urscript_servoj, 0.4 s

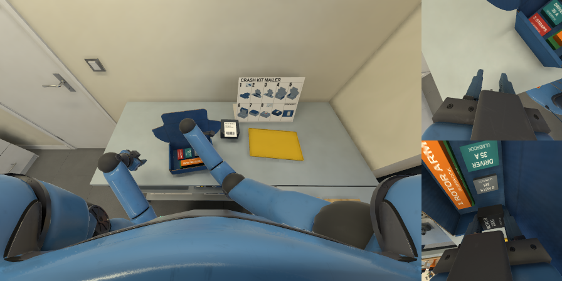R joints -38 27 79 -17 -110 -66, 510 43 93, 11 -27 -96, 98 16 7, 49. L joints 34 -9 130 15 -97 -69, 408 371 129, 46 0 -89, -57 -77 -30, 38. Torso joints 746. Base. Head 0 58. Camera 100 1 808, 53 0 -85, 0 -100 0
servoj([-0.6662, 0.4777, 1.3725, -0.3026, -1.9163, -1.1508]) # right
rq_move(122) # right
servoj([0.6006, -0.1577, 2.2686, 0.2640, -1.6957, -1.2078]) # left
rq_move(151) # left
set_torso([0.746])
set_base([0.000, 0.000, 0.0000])
set_head([0.0001, 1.0127])

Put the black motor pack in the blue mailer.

servoj([-0.6615, 0.5150, 1.1630, -0.2831, -1.8226, -1.1244]) # right
rq_move(133) # right
servoj([0.6015, -0.1572, 2.2677, 0.2651, -1.6960, -1.2085]) # left
set_base([0.000, 0.000, -0.0001])
